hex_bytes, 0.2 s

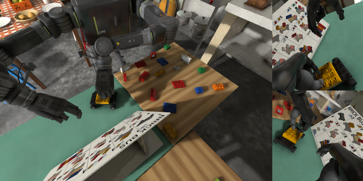R -281 480 204, 0 100 0, 99 0 -12, 83, tips 15 -2 124, 24 96 126, 6 96 125, -10 40 66, -21 39 60. L -152 523 318, -1 100 -2, 2 2 100, 4, tips 14 -32 124, 16 -57 124, 6 -44 75, -10 -40 66, -21 -39 60. Base. Camera 592, 0 84 55, 100 1 0

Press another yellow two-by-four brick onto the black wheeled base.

7FA8028078008008002088008008008008008008008008008008008008008008008087E674483B80C806D9780C8028018007DD800800800800800800800800800800800800800
